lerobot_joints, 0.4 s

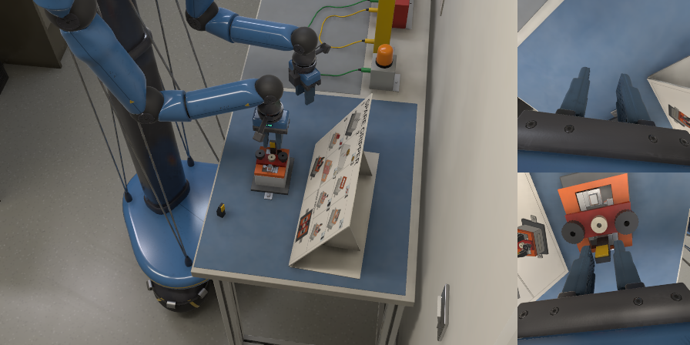R joints -45 10 89 0 -99 -75, 376 82 123, 0 0 -100, -86 -50 0, 28. L joints 15 -15 115 0 -99 -121, 331 283 112, 1 0 -100, 96 -27 1, 36. Torso joints 818. Base. Camera 1196 -787 1682, -41 40 -82, 75 65 -6
{"right_j1.pos": -45.2, "right_j2.pos": 10.1, "right_j3.pos": 89.4, "right_j4.pos": 0.0, "right_j5.pos": -99.3, "right_j6.pos": -75.0, "right_grip.pos": 30, "left_j1.pos": 15.0, "left_j2.pos": -15.5, "left_j3.pos": 114.5, "left_j4.pos": 0.1, "left_j5.pos": -98.7, "left_j6.pos": -120.5, "left_grip.pos": 39, "t1.pos": 817.6, "forward.pos": 0.0, "left.pos": 0.0, "turn_left.pos": 0.0}

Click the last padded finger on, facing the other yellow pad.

{"right_j1.pos": -43.9, "right_j2.pos": 9.5, "right_j3.pos": 97.0, "right_j4.pos": 0.1, "right_j5.pos": -106.7, "right_j6.pos": -69.6, "right_grip.pos": 40, "left_j1.pos": 15.0, "left_j2.pos": -15.5, "left_j3.pos": 114.5, "left_j4.pos": 0.0, "left_j5.pos": -98.7, "left_j6.pos": -120.4, "left_grip.pos": 39, "t1.pos": 817.6, "forward.pos": 0.0, "left.pos": 0.0, "turn_left.pos": 0.0}
